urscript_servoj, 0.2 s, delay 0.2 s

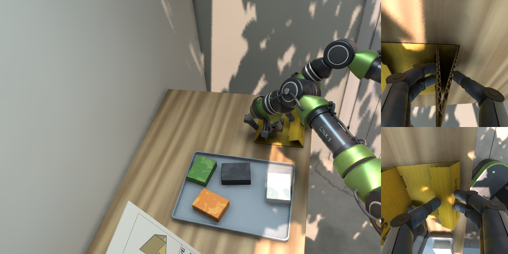R joints -7 13 90 27 -64 156, 598 -81 39, 0 20 -98, -85 -51 -10, 20, tips 0 -14 144, 12 24 146, -12 22 146. L joints -25 20 76 -34 -59 -111, 658 4 26, 25 -18 -95, 85 51 12, 23, tips 0 21 144, 12 -20 145, -12 -19 145. Torso joints 685. Base. Camera 219 551 774, 59 -38 -71, -67 -73 -16
servoj([-0.1283, 0.2271, 1.5705, 0.4708, -1.1251, 2.7266]) # right
rq_move(214) # right
set_thumb([0.000, -0.014, 0.144]) # right
set_index([0.012, 0.024, 0.146]) # right
set_middle([-0.012, 0.022, 0.146]) # right
servoj([-0.4297, 0.3525, 1.3313, -0.5927, -1.0310, -1.9396]) # left
rq_move(208) # left
set_thumb([0.000, 0.021, 0.144]) # left
set_index([0.012, -0.020, 0.145]) # left
set_middle([-0.012, -0.019, 0.145]) # left
set_torso([0.685])
set_base([0.000, 0.000, 0.0000])

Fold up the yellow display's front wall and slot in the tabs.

servoj([-0.1492, 0.2968, 1.4993, 0.3699, -1.2683, 2.8012]) # right
rq_move(229) # right
set_thumb([0.000, -0.011, 0.143]) # right
set_index([0.012, 0.022, 0.145]) # right
set_middle([-0.012, 0.020, 0.145]) # right
servoj([-0.4296, 0.3530, 1.2972, -0.5955, -1.0166, -1.9311]) # left
rq_move(239) # left
set_thumb([0.000, 0.000, 0.136]) # left
set_index([0.012, -0.004, 0.140]) # left
set_middle([-0.012, -0.005, 0.141]) # left
set_torso([0.684])
set_base([0.000, 0.000, -0.0004])
